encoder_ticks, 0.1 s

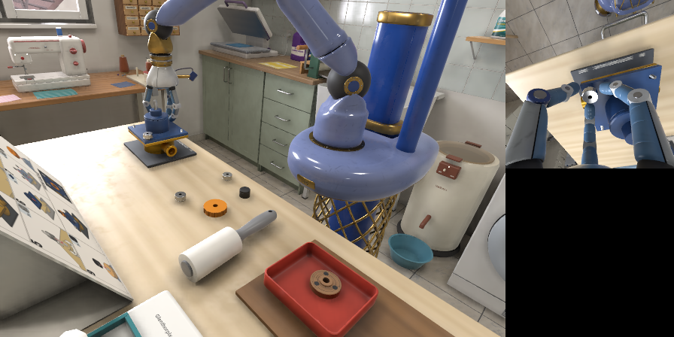R joints 43 37 -10 87 7 57 -98, 398 -397 88, 0 0 -100, 73 68 0, 36, tips 0 -26 147, 23 12 146, -22 13 146. Torso joints 559. Base. Camera 801 448 410, -60 -64 -48, -75 65 6
2533,2471,1932,3033,2131,2694,937,36,0,-26,147,23,12,146,-22,13,146,559,0,0,2048

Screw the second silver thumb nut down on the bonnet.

2534,2472,1935,3033,2129,2694,930,36,0,-25,147,23,13,146,-22,13,146,559,0,0,2048
